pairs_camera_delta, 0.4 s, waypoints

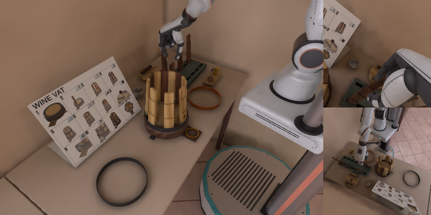R 47 -254 1033, 6 76 65, -83 -33 45, 22, tips 22 36 177, 22 97 179, 9 62 105, -14 57 94, -30 55 84. Camera 1533, 0 -73 -68

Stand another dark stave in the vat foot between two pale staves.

position x=+4 y=+45 z=+40 rotation rx=+0.1 ry=-0.1 rz=+0.0 grip=-2 thumb thumb_x=+0 thumb_y=+2 thumb_z=+0 index index_x=+0 index_y=+0 index_z=+0 middle middle_x=+0 middle_y=+0 middle_z=+0 ring ring_x=+0 ring_y=+0 ring_z=+0 little little_x=+0 little_y=+0 little_z=+0
